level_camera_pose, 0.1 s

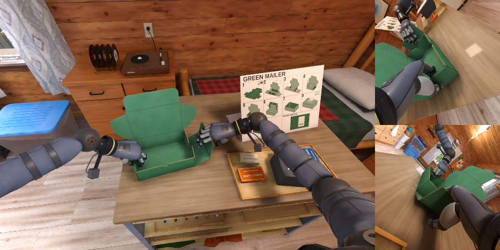R 84 580 444, -48 87 11, -87 -45 -21, 61, tips 15 9 124, 21 84 126, 4 85 125, -13 85 121, -28 87 109. L -208 594 360, -4 99 15, -98 -1 -21, 3, tips 15 -40 125, 23 -59 124, 6 -57 123, -10 -44 55, -22 -42 51. Base. Head -12 46. Camera 633, 0 72 70, 100 0 0
R521645361452587511413455479061t500500500i500500500m500500500r500500500l500500500 L448648340496599515402499479003t500500500i500500500m500500500r500500500l500500500 B500500500 E500500

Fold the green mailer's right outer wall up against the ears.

R520650361448585509416451478060t500499500m500499501 L448651339495599513402498480000t504466483i498512496m500512494r500501501
